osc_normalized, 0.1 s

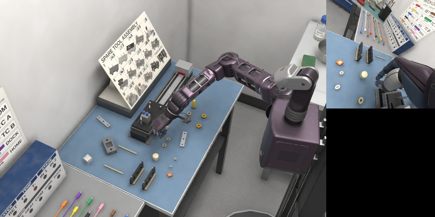R 530 -120 981, 2 -3 -100, 76 64 -1, 0, tips 11 34 103, 15 45 106, 5 37 58, -8 35 52, -18 33 47. Base. Camera 265 920 2391, 16 -64 -75, -98 -22 -2

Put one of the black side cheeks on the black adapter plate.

[0.011, 0.108, -0.043, -0.033, -0.008, -0.178, 0.71, 0.000, 0.000, 0.000, 0.000, 0.000, 0.000, 0.000, 0.000, 0.000, 0.000, 0.000, 0.006, 0.000, 0.000, 0.000, 0.000, 0.000, 0.000]
